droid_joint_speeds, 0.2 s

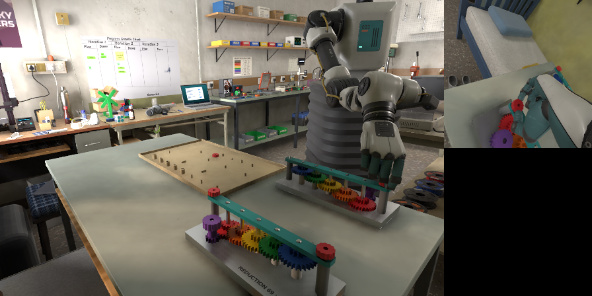R joints 39 -6 62 -17 -66 18, 651 -207 904, 0 -2 -100, 97 -24 0, 9, tips 13 31 106, 18 65 108, 6 45 71, -10 40 64, -21 41 57. Torso joints 405. Base. Camera 1184 -527 1160, -95 -4 -30, -4 100 -3

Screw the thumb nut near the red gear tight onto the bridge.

[-0.01, 0.00, 0.01, 0.00, 0.00, 0.00, 0.85, -0.001, -0.027, 0.008, 0.000, 0.034, 0.007, 0.000, 0.000, 0.000, 0.000, 0.000, 0.000, 0.000, 0.000, 0.000, 0.000, 0.000, 0.000, 0.00]
